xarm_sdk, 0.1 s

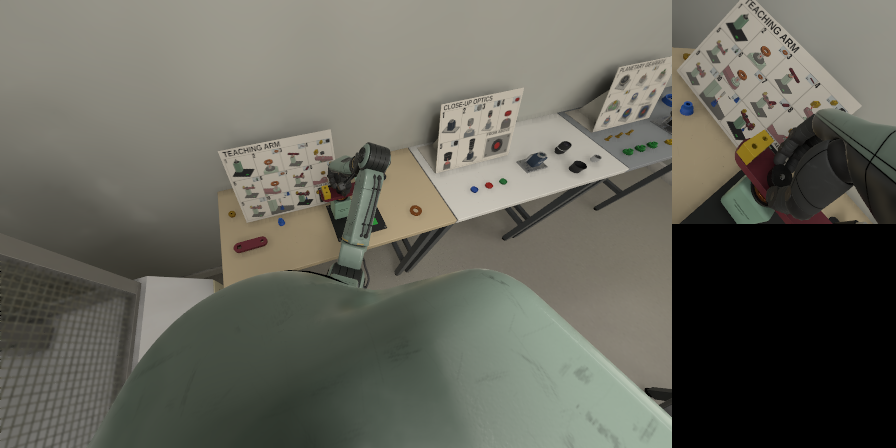R 516 -349 174, -1 -1 -100, 100 1 -1, 30, tips 20 31 149, 31 79 150, 8 81 151, -13 48 80. Base. Head -34 60. Camera 85 -38 830, 41 -28 -87, -56 -83 0
arm.set_servo_cartesian([516.5, -349.3, 174.2, -179.6, 0.4, 90.5])
arm.set_gripper_position(223)
arm.move_thumb(20.1, 30.7, 148.9)
arm.move_index(30.8, 79.4, 150.3)
arm.move_middle(8.2, 80.7, 150.6)
arm.move_ring(-13.3, 48.4, 79.8)
base.move(0.0, 0.0, 0.0)
head.move(-34.1, 60.1)

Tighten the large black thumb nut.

arm.set_servo_cartesian([517.2, -349.6, 174.9, -180.0, 0.1, 99.7])
arm.set_gripper_position(114)
arm.move_thumb(19.2, 33.0, 147.9)
arm.move_index(30.8, 78.4, 150.2)
arm.move_middle(8.2, 79.1, 150.3)
arm.move_ring(-13.3, 48.4, 79.3)
head.move(-33.9, 60.1)
